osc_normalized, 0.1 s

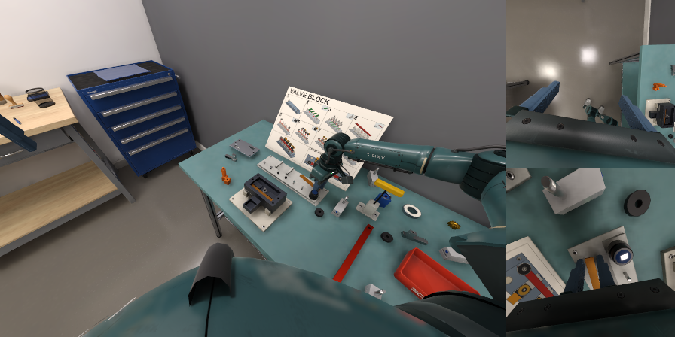R 475 -341 869, 0 0 -100, -42 91 1, 23. L 403 400 1209, 24 8 -97, 34 -94 0, 110. Base. Head -10 45. Camera 109 -14 1393, 70 -12 -71, -17 -98 0

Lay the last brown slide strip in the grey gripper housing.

[0.002, 0.001, -0.007, 0.000, 0.000, 0.000, 0.58, 0.000, 0.000, 0.000, 0.000, 0.000, 0.000, -1.00, 0.000, 0.000, 0.000, 0.000, 0.000]
